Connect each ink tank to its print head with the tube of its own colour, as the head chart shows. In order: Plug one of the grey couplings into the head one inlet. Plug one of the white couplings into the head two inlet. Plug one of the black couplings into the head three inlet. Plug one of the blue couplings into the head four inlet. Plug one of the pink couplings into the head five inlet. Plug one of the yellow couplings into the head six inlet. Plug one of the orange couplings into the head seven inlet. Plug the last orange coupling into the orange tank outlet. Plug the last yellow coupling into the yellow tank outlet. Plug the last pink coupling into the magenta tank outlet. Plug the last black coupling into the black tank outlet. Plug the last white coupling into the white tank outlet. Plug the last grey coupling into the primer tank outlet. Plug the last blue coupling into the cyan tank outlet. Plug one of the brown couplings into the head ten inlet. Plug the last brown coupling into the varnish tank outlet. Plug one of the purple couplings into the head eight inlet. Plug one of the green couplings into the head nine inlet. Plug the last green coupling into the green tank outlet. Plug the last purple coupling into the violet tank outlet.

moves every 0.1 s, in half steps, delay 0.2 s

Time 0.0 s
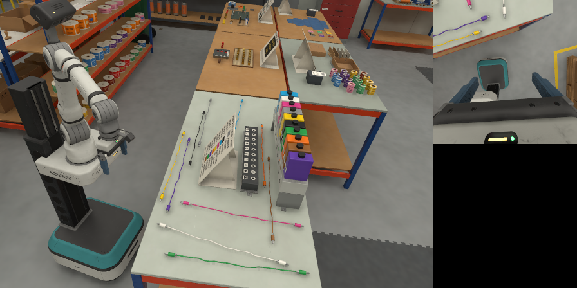C538 R415690460499600500469500405110e354615528

hold
R500496500
R500484500e500484500
R500470500e500468500
R500458500e500458500
R500448500e498458500
R500448500e498458500
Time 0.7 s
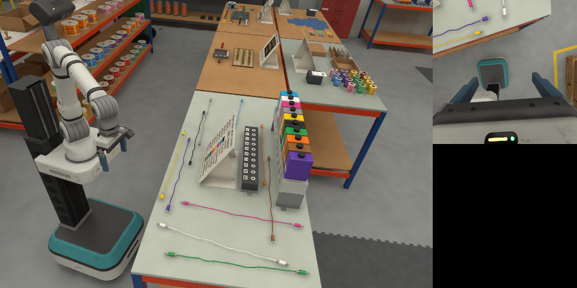C538 R415684460499600500469500405110e354609528

R500456500e500458500
R500458500e500458500
R500458500e500458500
R500458500e500458500
R498460500e500458500
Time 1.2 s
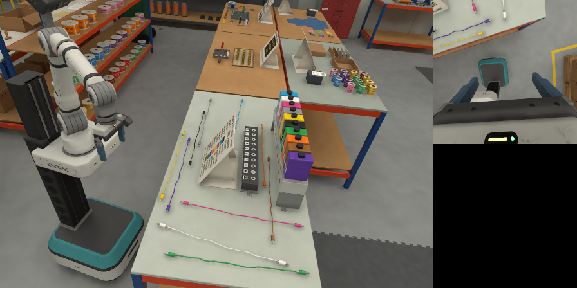C538 R415671460499600500469500405110e354598528

R500460500e500458500
R500460500e500458500
R500468500e502458498
R500482500e502470498
hold
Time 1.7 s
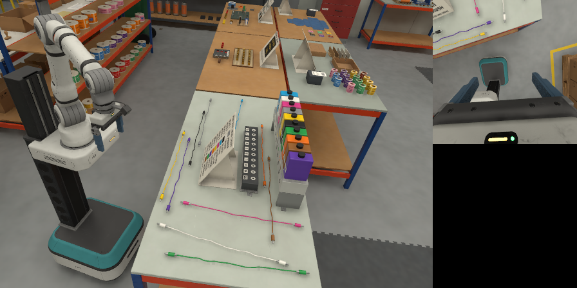C538 R415661460499600500469500405110e354589528

R500498500
hold
hold
hold
B500500501
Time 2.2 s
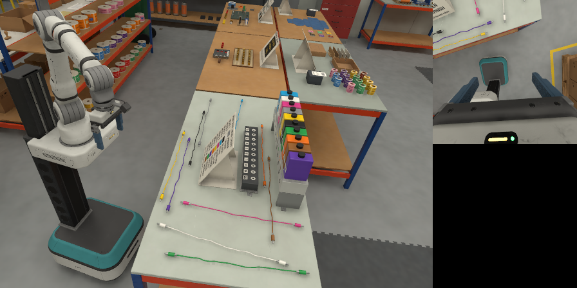C538 R415660460499600500469500405110e354585528

B500500507
B500500515
B500500527
R500500502 B500500538
B500500549
B500501559
R500500502 B500501570
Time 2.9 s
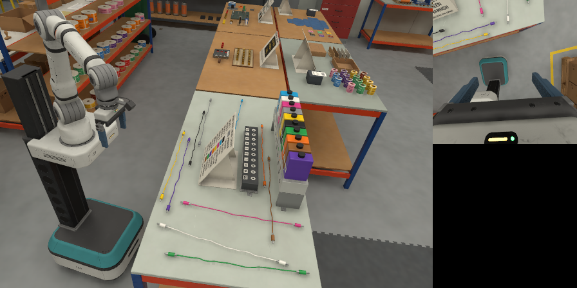C538 R420660464500600500474500403110e355585529

B500501578
B500501588
R500498500 B501502598
B502503605
B500502610
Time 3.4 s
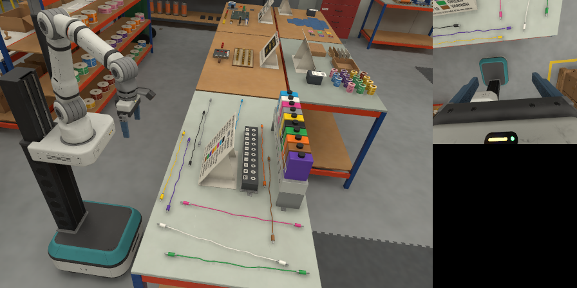C538 R433660483500600500492500400110e358585535

B499503616
B500506616
R502500507500498500500 B500507618
B498505620
B499507620
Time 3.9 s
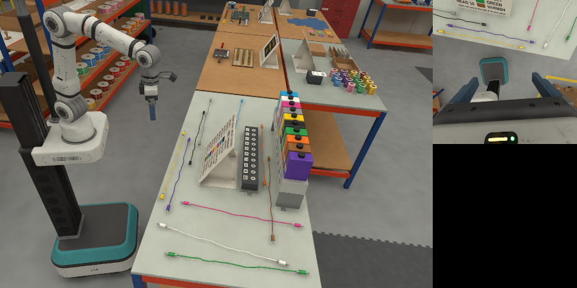C538 R448660515500600500521500402110e360585543

B503513609
B502510605
B499507601
B502512594
R500500503 B503516583
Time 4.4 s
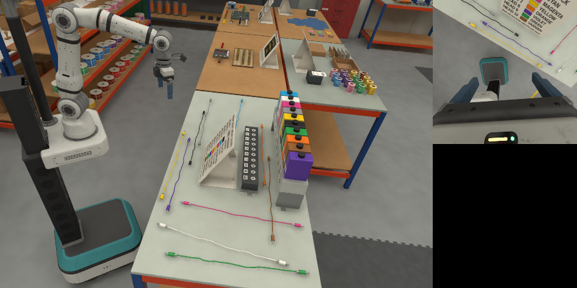C538 R452660556499600499554499416110e360585552

B501511576
B500511574
B502515562
R498502514 B501516552
R500502507 B500514545
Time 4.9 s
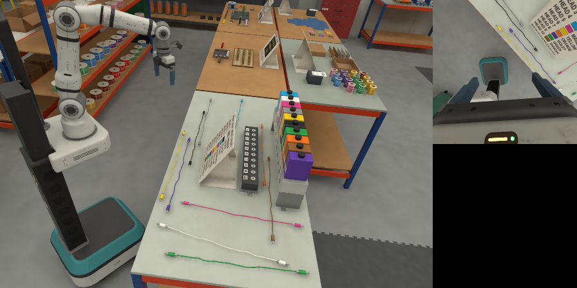C538 R446660583500600500572500431110e358585560

B500515538
R501498497500502500500 B501517526
R499502510 B500516518
B501516511
R504500491 B508517504
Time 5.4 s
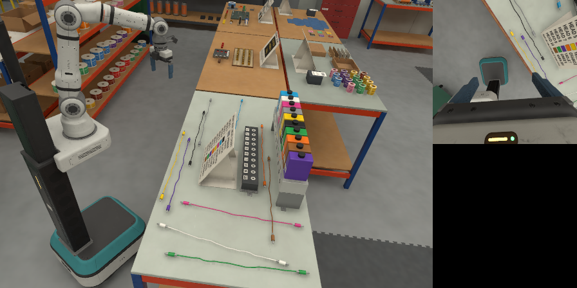C538 R441660599500600499579499439110e357585563

R499500503 B519517499
R501502511 B529515488
B535513483
B538513482
B539512482
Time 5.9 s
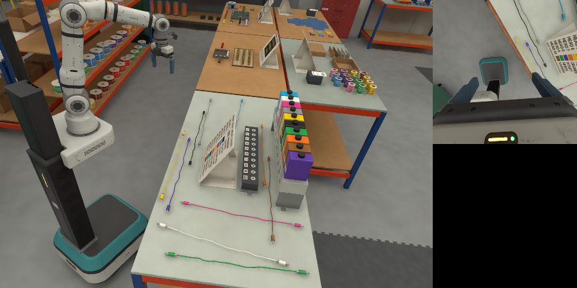C538 R445660612500600499582500443110e363585574

B537512482
B531511482
B523511482
B512511481
R497498495 B504511478
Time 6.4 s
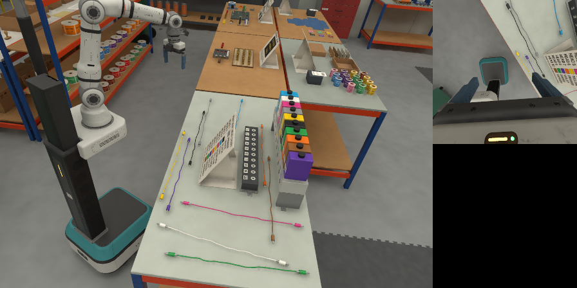C538 R456660628500600499582500443110e374585589

B501511476
B503510470
B505510459
B508510446
B510509433
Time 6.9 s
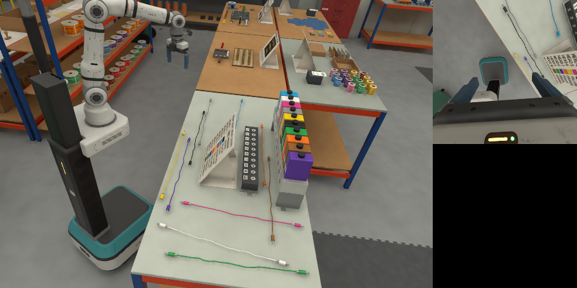C538 R460660626500600499580500440110e376585591

R502500499 B512508419
R502500499 B513507405
R501500497 B515506392
B518504383
R503500497500502500500 B519503374
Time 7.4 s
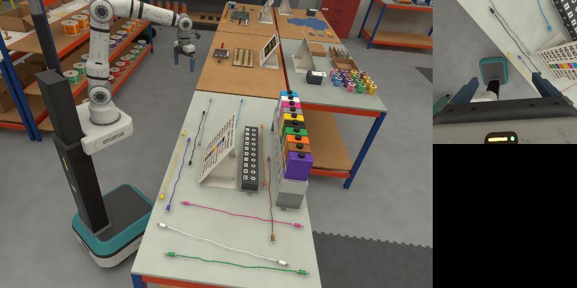C538 R470660615500600499570500429110e383585592

B520503367
B520500364
B522496367
B523495366
B521497370
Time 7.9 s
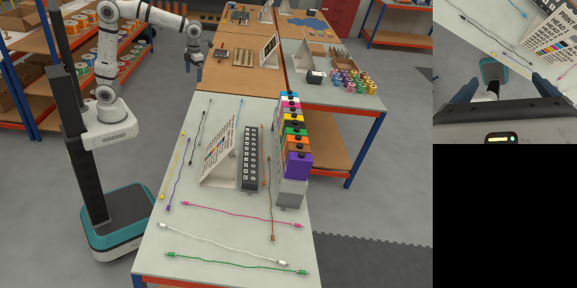C538 R483659587500600499547499412110e394585589

B522494374
B528486396
B524491416
R505504505 B517497430
B515493436
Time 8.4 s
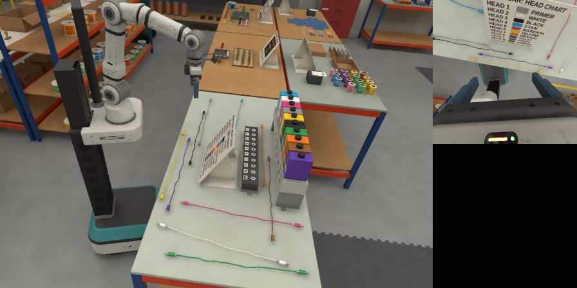C538 R488659547500600499514499401110e403585582

B512488454
R516512486502498502500 B507489458
B506489460
B506486475
B504485485
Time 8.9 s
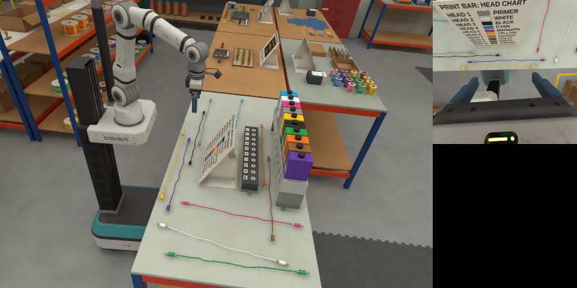C538 R485660526499600500491500400110e410585578

R504504496
B506485497
R494496504 B515485498
B521487508
B519489518
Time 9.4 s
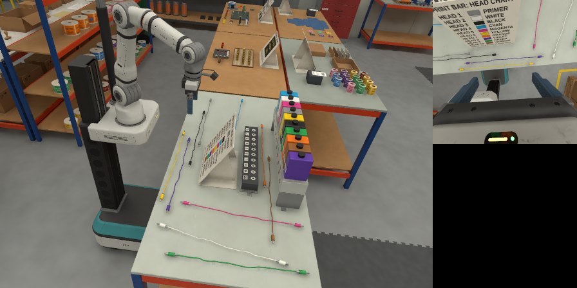C538 R483659520500600499485499401110e414585575

hold
hold
hold
hold
hold
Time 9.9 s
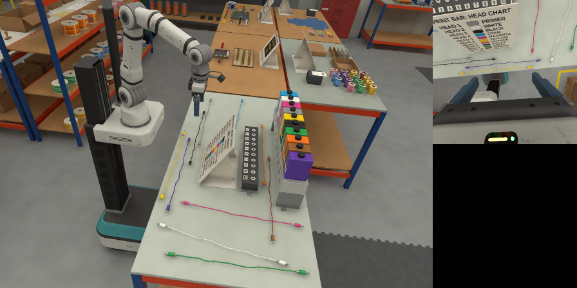C538 R491660519499600500487500401110e419585575

R500500498
hold
hold
hold
hold
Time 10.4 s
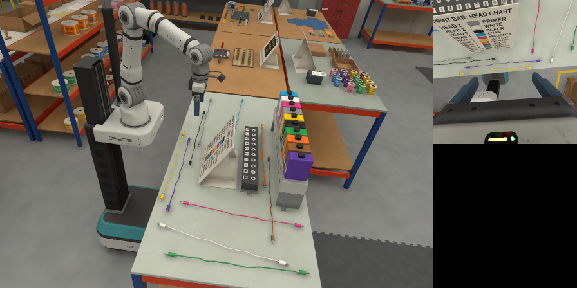C538 R492660519499600500487500401110e419585575

R498506504498498502460 B500500500
R498514512496494504460
R498528522494486508460
R498540530492480510500
R498552536490476512460
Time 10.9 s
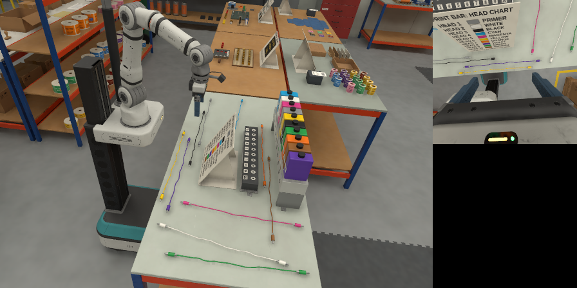C538 R492662521497600498491497400105e419585575

R496558542488474514460
R496558544488474516460
R496558544488474516460
R496558542488474516462
R496556542488472514500
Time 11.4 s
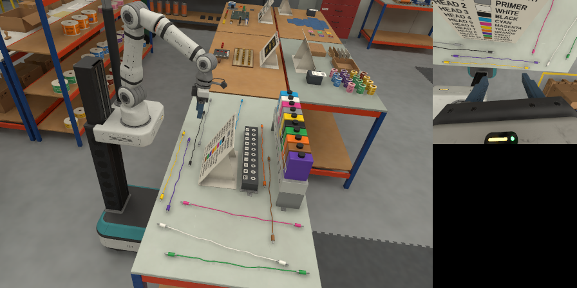C538 R491677531486598486515488402060e422585578

R498556542488472514500
R498556542488474516500
R498558542488474516500
R498560542488472516500
R498558542488472514500
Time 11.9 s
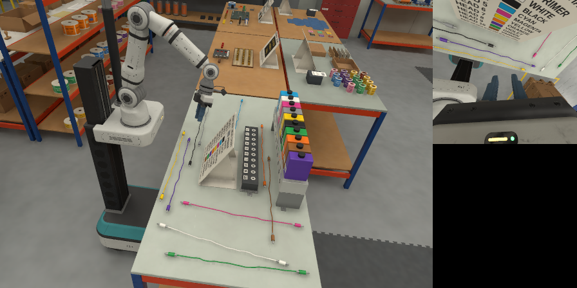C538 R490693543477593470541481411026e430587580

R500558542488472514500
R500558544488472516500
R498558544488474516500
R500558544488474514500
R500558542488472514500
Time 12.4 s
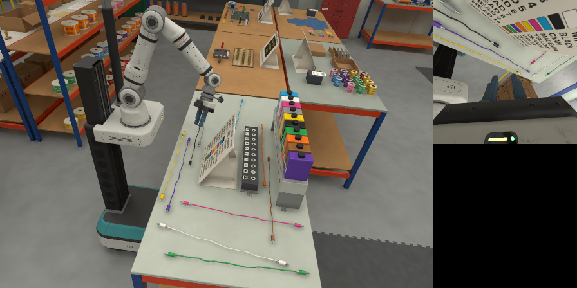C538 R490709554474584453566480428026e444591585

R500558544488472516500
R500558544488474516500
R500558542488474516500
R500556542488474514500
R500556542490472514500
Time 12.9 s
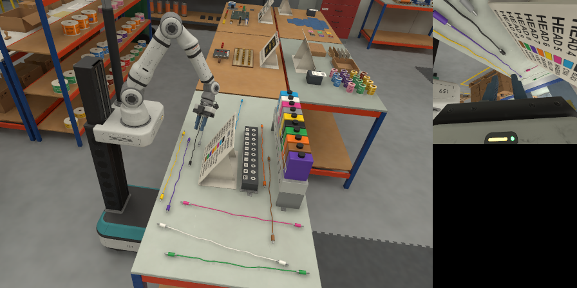C538 R491723565476575438583483447026e457599594

R502556544490472516500
R502558544488474516500
R504558544488474514500
R502552540490476514500
R502542534492478512500
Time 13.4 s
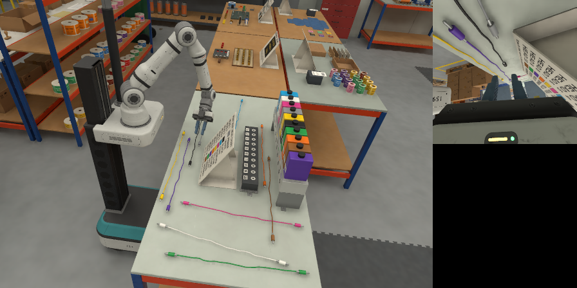C538 R491740578484563424596493473026e474617613

R500530524494484508500
R500518516496490504500
R500508506
hold
hold
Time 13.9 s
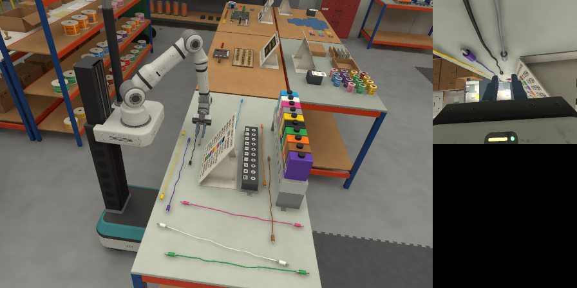C538 R492749585491557418599500489026e477625623

hold
R500506500
R500512500
R500522498
R502530498
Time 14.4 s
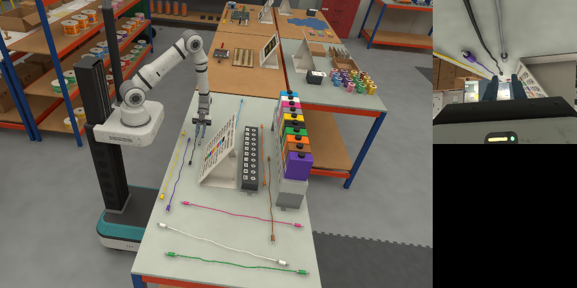C538 R492750585491557418599500489026e478626623

R502534498
R502534498
R502526498
R500516500
R500506500
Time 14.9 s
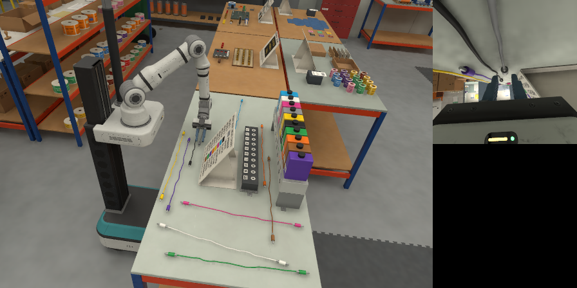C538 R493758584491557418599500488026e482634624

hold
hold
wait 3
R498502500
hold
R500502500
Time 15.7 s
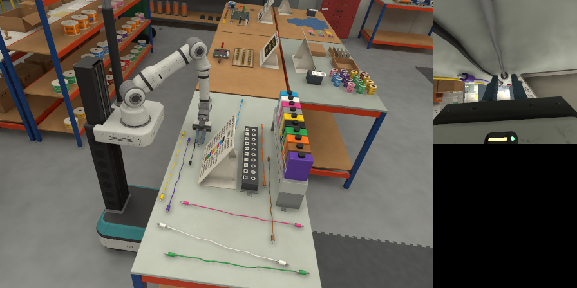C538 R493760584491557418599500488026e483634625

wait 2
R500500500
R500502500
hold
R500502500
hold
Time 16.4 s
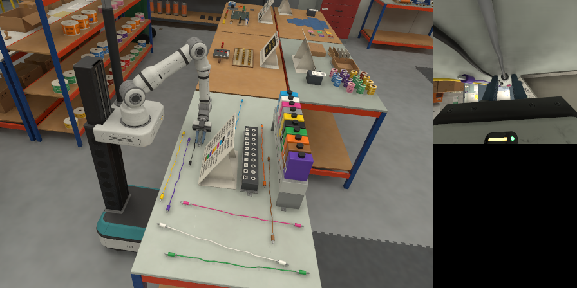C538 R493760584491557418599500489026e483635625

hold
R498502500
hold
R500500500
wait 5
R500500500500500500474
hold
R498500500
hold
hold
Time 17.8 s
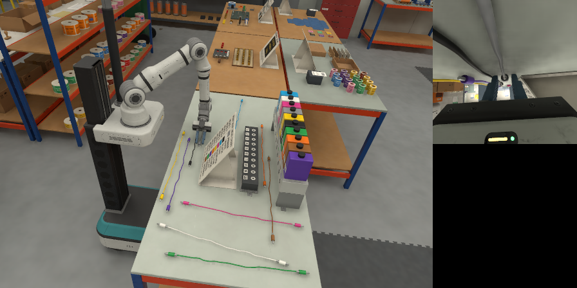C538 R493760584491557418599500489023e483635625

hold
hold
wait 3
R502490504
R504478508
R504460516502500500500
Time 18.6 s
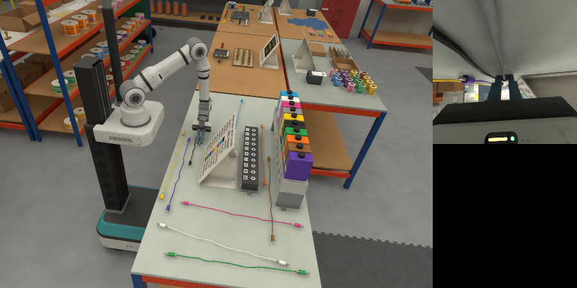C538 R493760584491557418599500489013e483634625

R508446526504500500500
R518438538510500500500
R528438546518500498500
R536440552524500498500
R540444556528500498500
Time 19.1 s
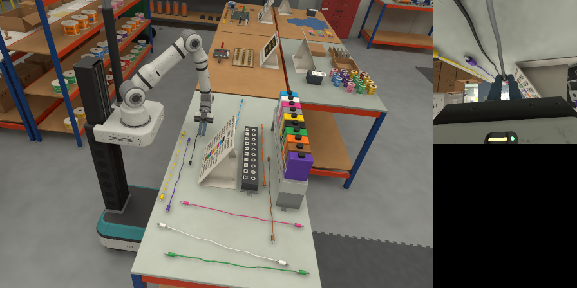C538 R496747591491562422599500489013e476624624

R542446558530500498500
R546446558532500496500
R548450556532500496500
R552458550534502498500
R556470540534500498500
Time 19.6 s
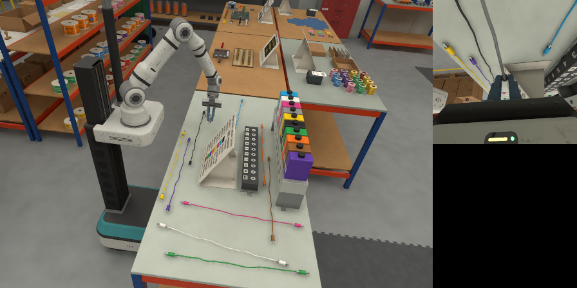C538 R509731608494582444599500489013e463608616

R560482530534500496500
R562488524534500496500
R562492520534500496500
R564494518534500496500
R566494518536500496500
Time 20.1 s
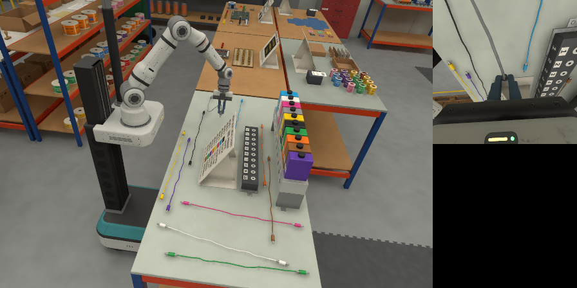C538 R525726616497596472599500488013e464606608

R566492520536500496500
R564492518534500496500
R562492518534500496500
R562490520536500496500
R564492518536500496500
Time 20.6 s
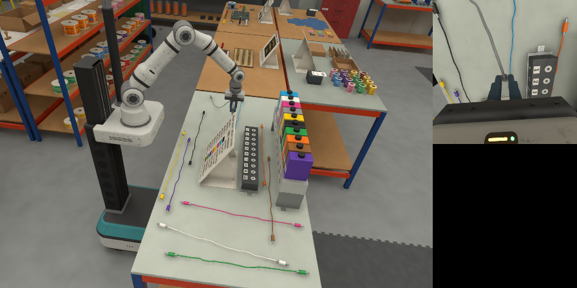C538 R543724621500600504599500488013e470610601

R564494514534500496500
R562502502534500496500
R558510488532500496500
R556520470530500496500
R552530456526500498500
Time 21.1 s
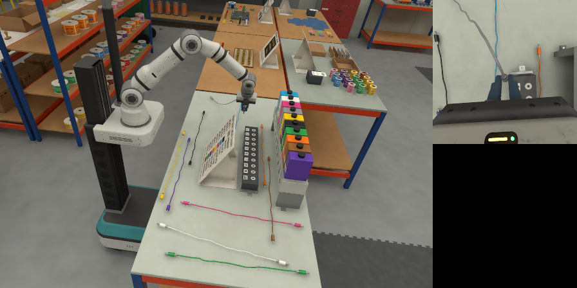C538 R560724622504594535599500489013e480618594

R548540450524502498500
R544544452522502498500
R534546462518500498500
R524546472512500498500
R512536486506500498500
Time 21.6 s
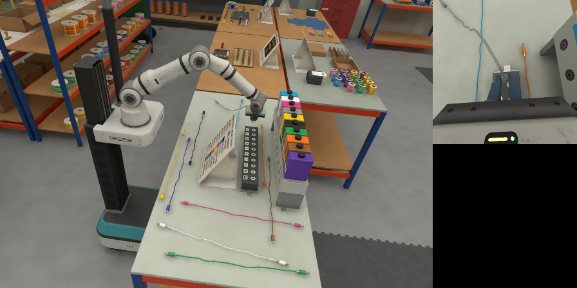C538 R572734610506584554599500489013e491633582

R504524494
R500512500
hold
hold
hold
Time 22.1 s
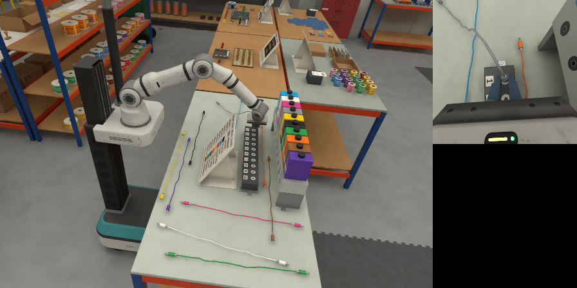C538 R574740609507582556599500489013e494639580

R498502500502500500500
R498506502
R498508502
R498508504
hold
hold
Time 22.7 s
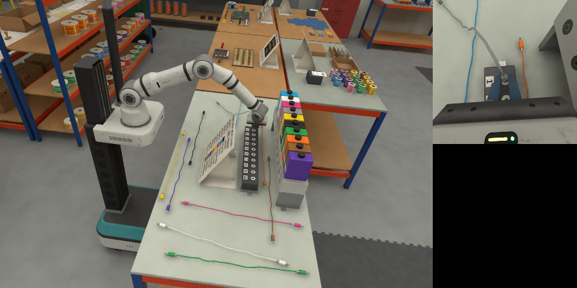C538 R574742609507582557599500488013e494639580

hold
R498500500
R498502500
R500504500
hold
R500502500
R500502500
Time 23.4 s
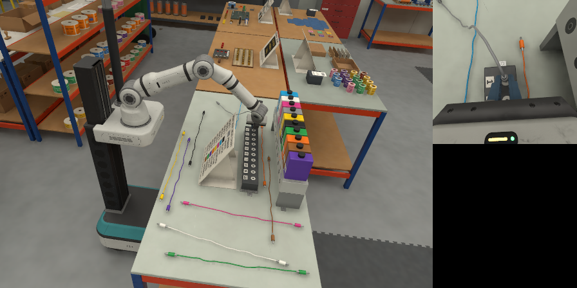C538 R574743609507582557599500489013e495640580

R500504500
hold
R500504500
hold
R498504502
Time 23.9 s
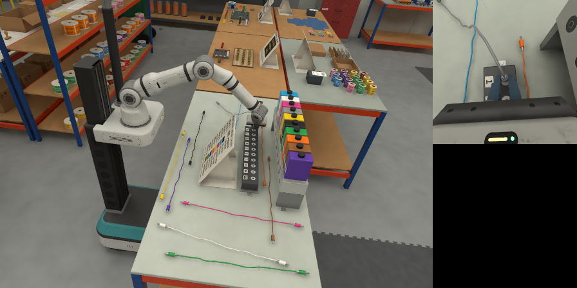C538 R574743609507582557599500489013e495640580

R500500500
R500498502
hold
R500498502
hold
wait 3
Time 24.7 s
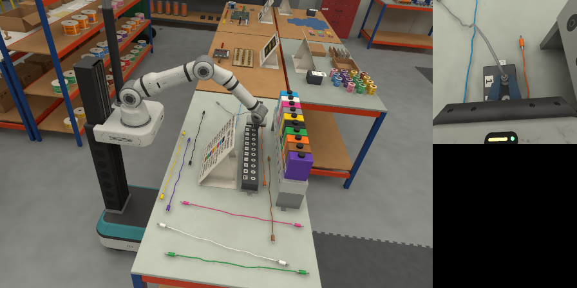C538 R574743609507582557599500489013e495640580

R500500500
R500502500
R500504500
R498506500
R498508500
R500508500
R500508500
hold
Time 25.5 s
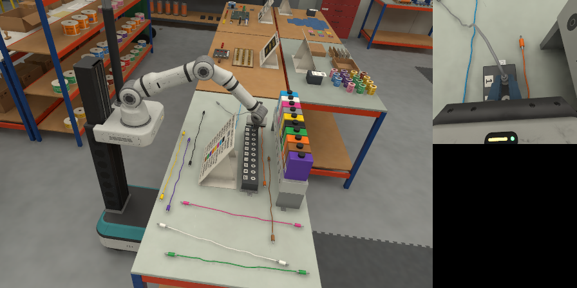C538 R574744609507582557599499489013e495641580

R500506500
R498508500
R498510500
R500510500
R500512502
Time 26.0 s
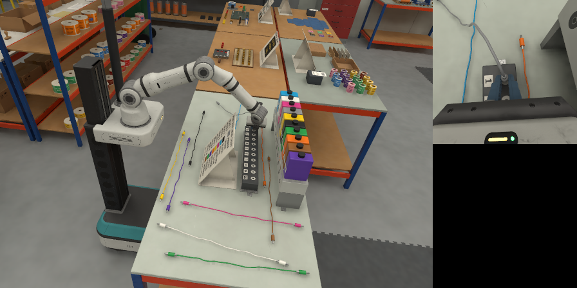C538 R574745609507582557599499489013e495641580

R500514500
R498514500
R500516500
R500516500
hold
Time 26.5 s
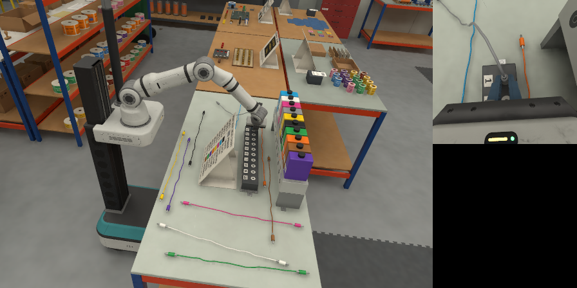C538 R574746609507581558599499489013e496642580

hold
R500506502
R500504502
R498500500
R498496500
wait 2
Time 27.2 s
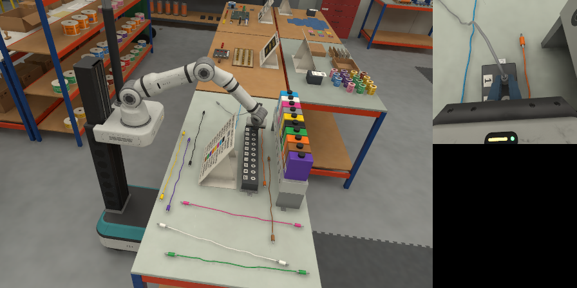C538 R574746609507582557599500489013e495642580

R498498500
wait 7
R498498500500500500515
R498498500500500500514
hold
R500500500
